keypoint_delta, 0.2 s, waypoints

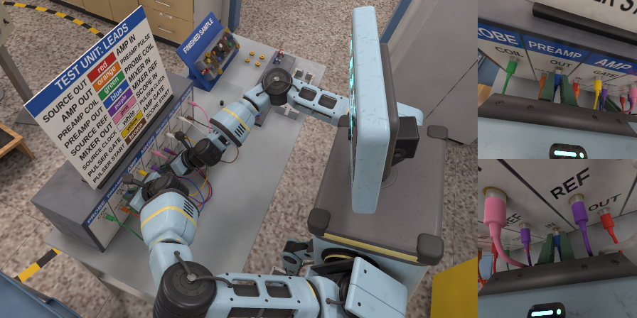R -169 976 600, -75 66 6, 37 34 87, 13. L -235 873 443, -66 70 28, 39 0 92, 12. Base. Camera 1895, 9 82 56, 99 -10 0

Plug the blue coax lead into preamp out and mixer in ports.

R488499505505504509496496488 L488501507494499490504499513 B500500500
